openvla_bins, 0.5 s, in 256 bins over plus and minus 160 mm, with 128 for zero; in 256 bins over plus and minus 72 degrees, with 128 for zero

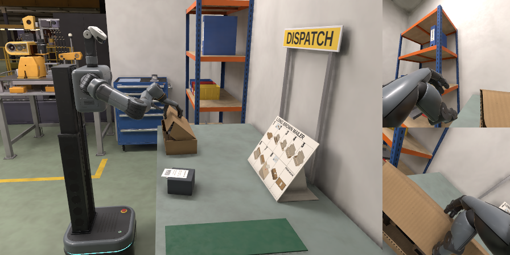R -122 -73 1797, 5 94 33, 95 -14 26, 75, tips 17 -1 123, 28 90 125, 6 91 125, -16 90 121. L -223 -169 2037, 85 51 15, -39 79 -48, 51, tips 17 -13 124, 27 -81 125, 6 -78 125, -16 -80 121. Base. Camera 1522, 1 -95 -31

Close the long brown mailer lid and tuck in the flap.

115 157 134 136 136 104 153 128 132 128 128 127 128 128 126 128 128 124 128 128 126 130 129 128 129 151 128 128 128 128 128 128 128 128 128 128 128 128 128 128 128
